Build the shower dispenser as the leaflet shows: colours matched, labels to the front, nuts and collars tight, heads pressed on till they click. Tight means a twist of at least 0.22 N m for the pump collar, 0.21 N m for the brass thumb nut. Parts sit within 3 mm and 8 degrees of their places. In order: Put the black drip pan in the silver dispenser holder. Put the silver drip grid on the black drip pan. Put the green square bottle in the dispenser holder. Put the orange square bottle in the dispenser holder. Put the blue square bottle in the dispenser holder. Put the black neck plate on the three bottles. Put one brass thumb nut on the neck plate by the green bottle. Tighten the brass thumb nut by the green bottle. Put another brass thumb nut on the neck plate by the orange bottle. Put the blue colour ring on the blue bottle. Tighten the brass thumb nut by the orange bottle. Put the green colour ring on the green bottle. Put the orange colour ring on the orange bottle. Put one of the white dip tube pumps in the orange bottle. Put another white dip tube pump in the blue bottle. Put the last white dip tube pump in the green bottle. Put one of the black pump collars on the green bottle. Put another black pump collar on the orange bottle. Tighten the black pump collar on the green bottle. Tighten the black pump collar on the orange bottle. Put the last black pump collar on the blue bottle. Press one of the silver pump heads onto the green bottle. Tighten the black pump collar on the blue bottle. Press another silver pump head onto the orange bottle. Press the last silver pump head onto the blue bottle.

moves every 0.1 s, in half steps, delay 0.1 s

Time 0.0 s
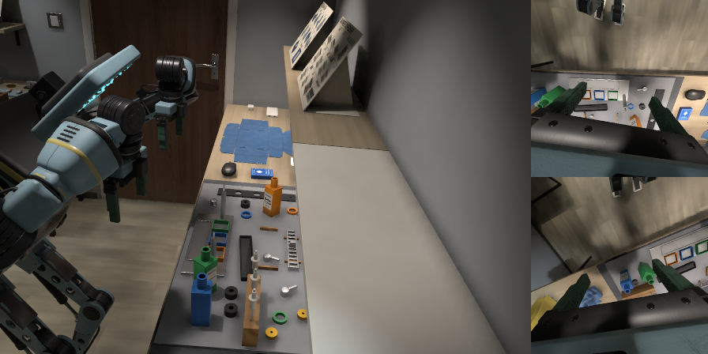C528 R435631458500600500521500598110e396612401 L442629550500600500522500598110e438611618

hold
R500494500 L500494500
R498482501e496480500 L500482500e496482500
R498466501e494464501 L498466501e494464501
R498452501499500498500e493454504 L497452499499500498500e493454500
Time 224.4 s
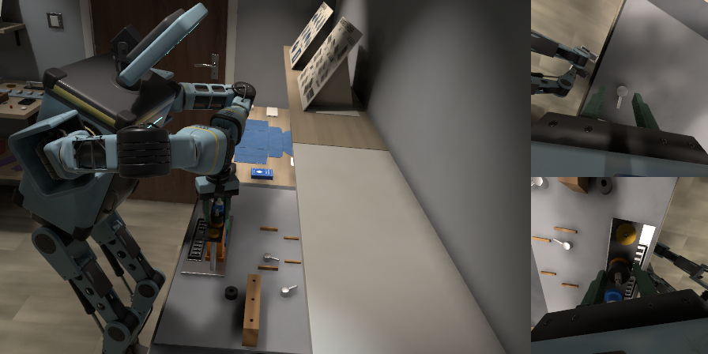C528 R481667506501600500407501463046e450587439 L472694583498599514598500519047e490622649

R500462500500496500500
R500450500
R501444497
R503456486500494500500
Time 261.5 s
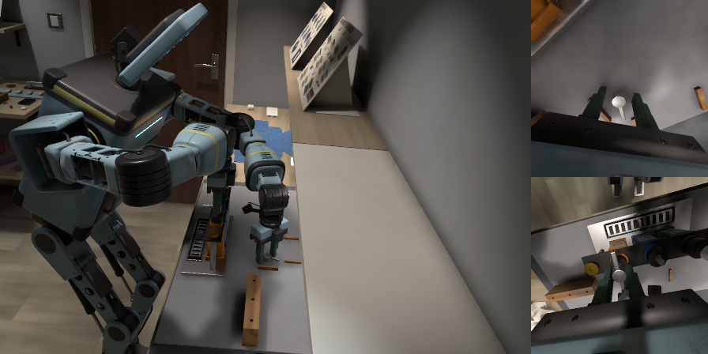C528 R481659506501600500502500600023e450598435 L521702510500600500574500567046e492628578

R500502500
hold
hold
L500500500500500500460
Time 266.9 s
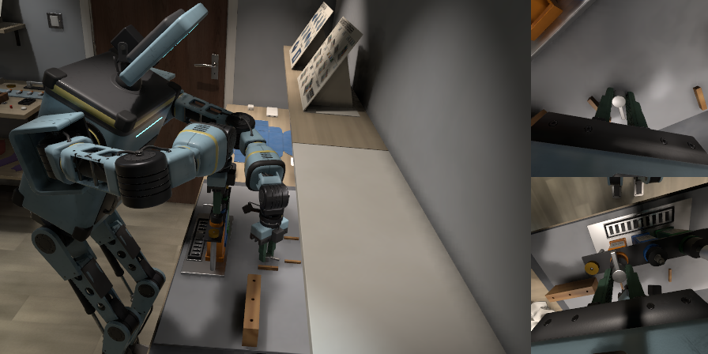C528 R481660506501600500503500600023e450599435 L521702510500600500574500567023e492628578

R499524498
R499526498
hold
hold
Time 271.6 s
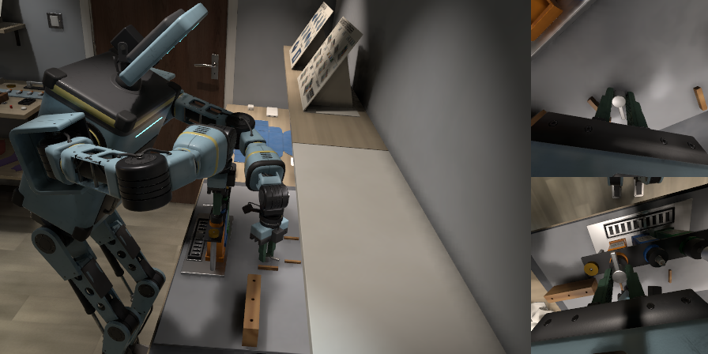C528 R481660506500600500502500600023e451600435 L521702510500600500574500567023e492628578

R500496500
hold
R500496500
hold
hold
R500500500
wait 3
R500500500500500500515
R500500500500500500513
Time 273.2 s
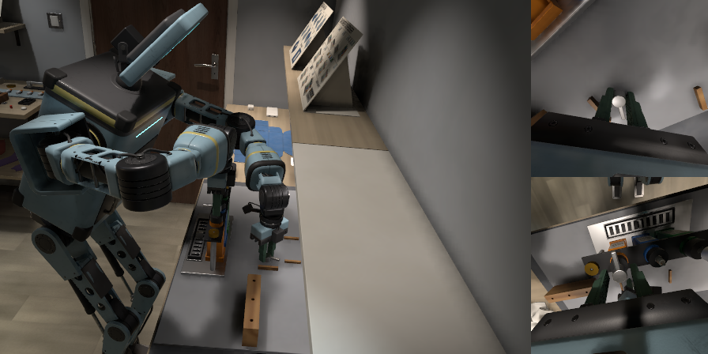C528 R481659506500600500502500600037e450600435 L521701510500600500574500567023e492628579

R496460493 L490448504500518500500
R496456486498500501514 L480444505500534500500
R494458468 L472446508500550500500
R491466451500500500516 L464450511500564500500e510464524
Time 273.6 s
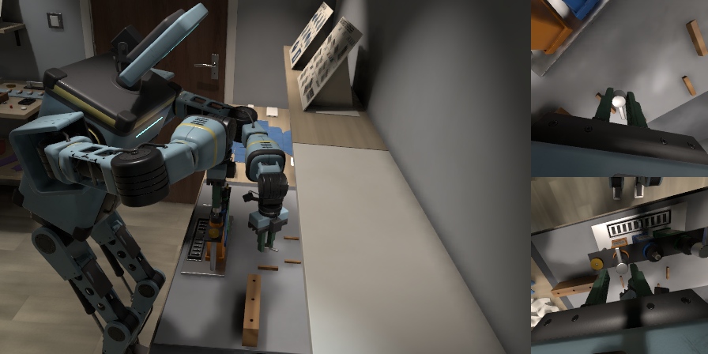C528 R481650504500600499502501600050e447596432 L518690511501600500586500552023e495621583

R486474431 L462452512500570500500e510464527
R480480416e436502443 L461452513500570500500e508466524
R482488417e437508447 L459454514500568500500
R486492429e444506459 L460452515500568500500
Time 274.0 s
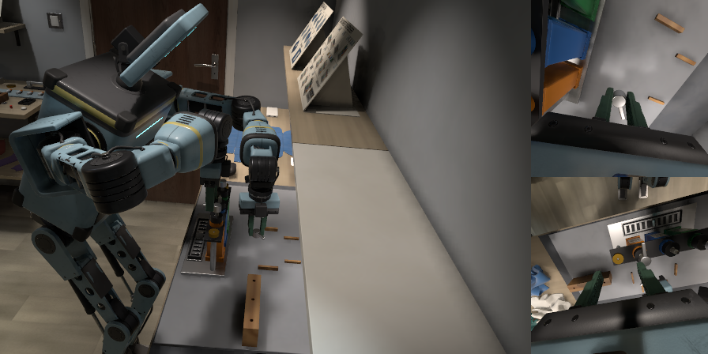C528 R477645488500600500502500600060e434597421 L509680513501600500600499501023e496613589

R488498446 L461456517501570502500
R491496463 L464456518501570502500
R496498479 L465454515500572500500
L467456516500572500500
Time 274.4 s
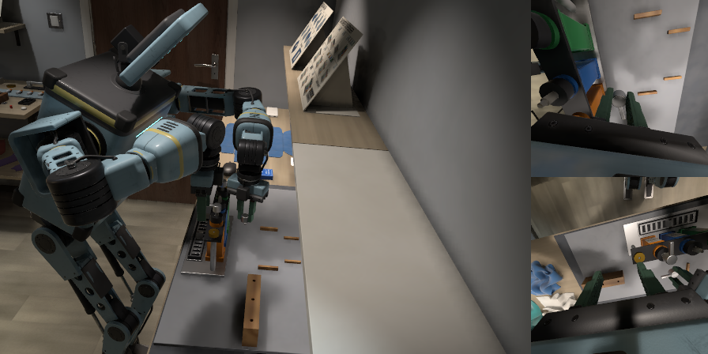C528 R475644477500600500502500600060e427598416 L501670517501600501586500450023e497608594

R500500500 L471456514500574500500e500474514
L472456512500574500500
L472458512500576500500
L474460511500576500500
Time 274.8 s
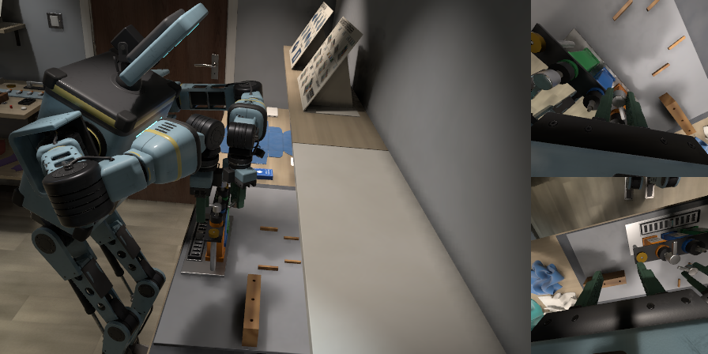C528 R474644477500600500502500600060e427598416 L494660520501600500546500411023e497604597

L474464511500576500500
L471472511500576500500e499486506
L470486509500570500500
L473498505502562499500
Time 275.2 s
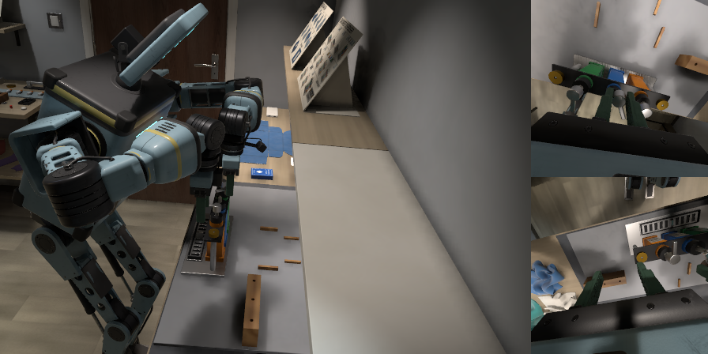C528 R474644477500600500502500600060e427598416 L488653523501600500489500401023e497602599

L479506504501546502500
L484508501501532502500
L491504501500516500500
hold
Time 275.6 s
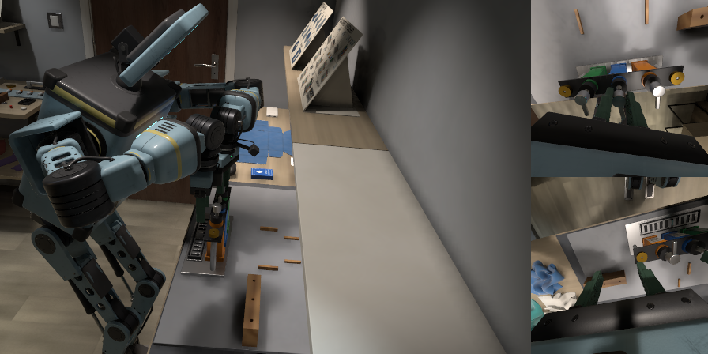C528 R475644477500600500502500600060e427598416 L484654523501600501459501409023e498603598

hold
L500502500500500500500
L501506502500504500500
L503508501500508500500
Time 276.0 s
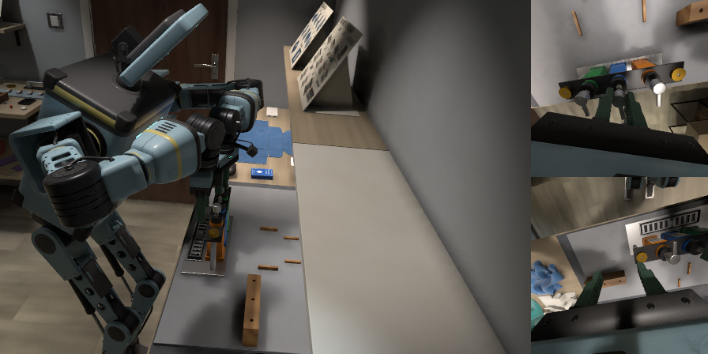C528 R474644477500600500502500600060e427598416 L483654523501600501457501410023e498604599

L502510499500506500500
L500510500
L500510500
L500510500
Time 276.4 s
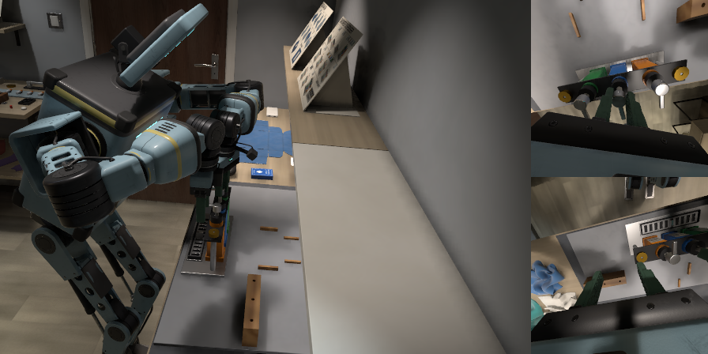C528 R474644477500600500502500600060e427598416 L484657523501600501455501411023e498605599

L500510500
L500510500
L500512500
L500514500
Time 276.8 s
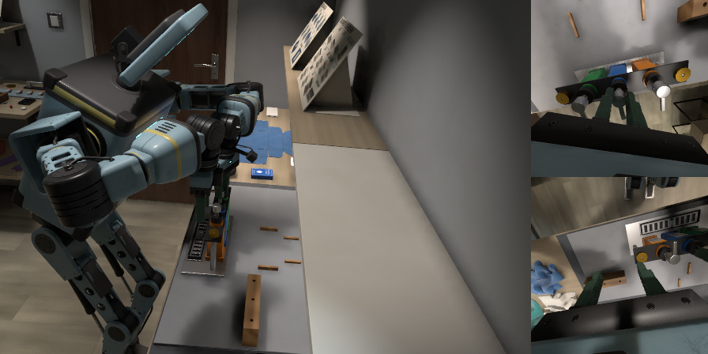C528 R474644477500600500502500600060e427598416 L484658523501600501455501411023e498606599

L501518502e500502500
L499520503
hold
hold
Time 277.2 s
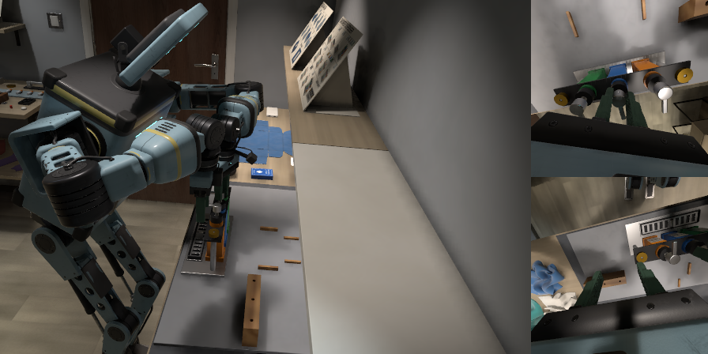C528 R474644477500600500502500600060e427598416 L484659523501600501455501411023e498606599

L500510500
L500506500
L501502502
L501498502
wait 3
L500498500500502500514
L500498500500502500513
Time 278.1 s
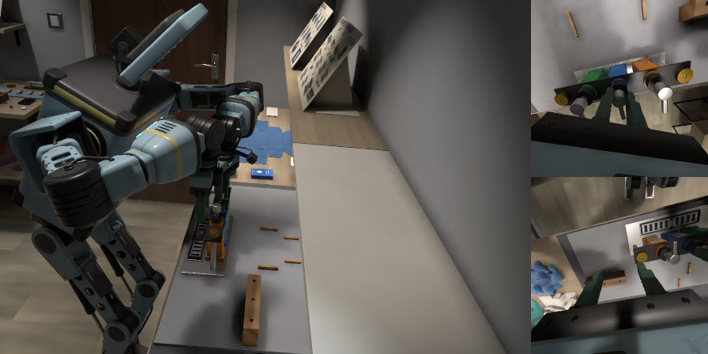C528 R474644477500600500502500600060e427598416 L484659523501600501455501411023e498606599

hold
hold
L500492500
L500476500500498500500
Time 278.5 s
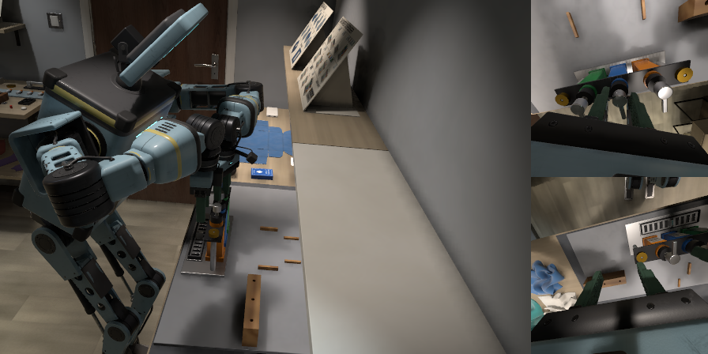C528 R474644477500600500502500600060e427598416 L484659523501600501454501411036e498605599

L500454500500498500512
L500434500
L500424500500500500523
L502424499e491458501
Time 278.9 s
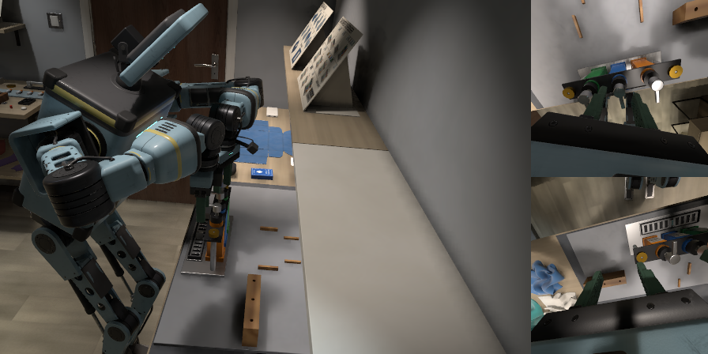C528 R474644477500600500502500600060e427598416 L484647523501600501455501411055e497599599

L502434499499500503500e491462501
L500452500
L500470500
hold
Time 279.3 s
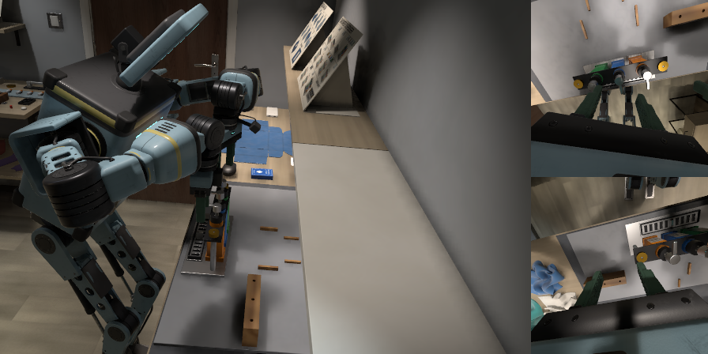C528 R474644477500600500502500600060e427598416 L484634523500600500455500411060e495593598

L500498500
hold
hold
hold
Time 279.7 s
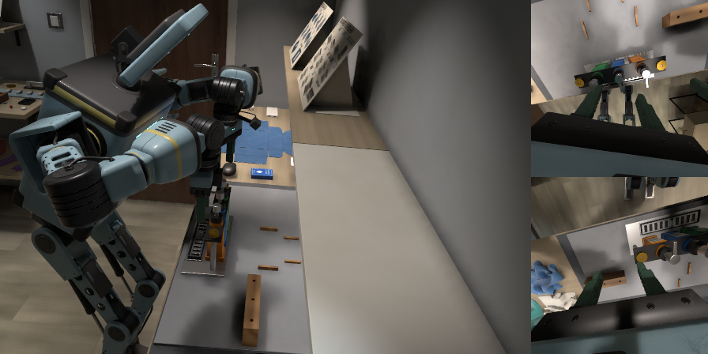C528 R474644477500600500502500600060e427598416 L484633523500600500455500411060e495593598

hold
hold
hold
hold
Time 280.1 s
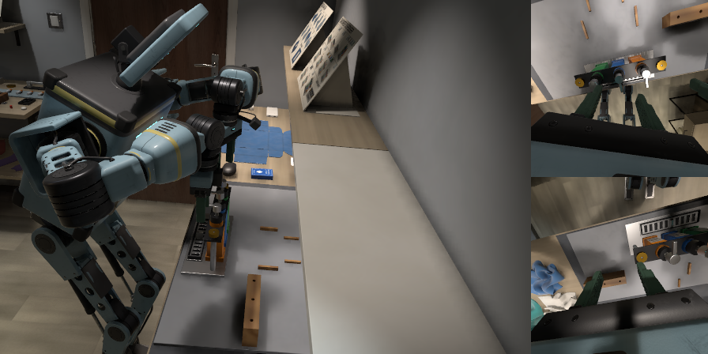C528 R474644477500600500502500600060e427598416 L484633523500600500455500411060e495593598

hold
hold
hold
hold
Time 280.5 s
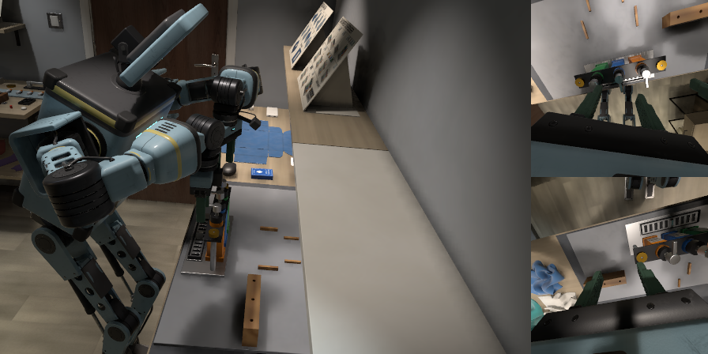C528 R474644477500600500502500600060e427598416 L484633523500600500455500411060e495593598

done
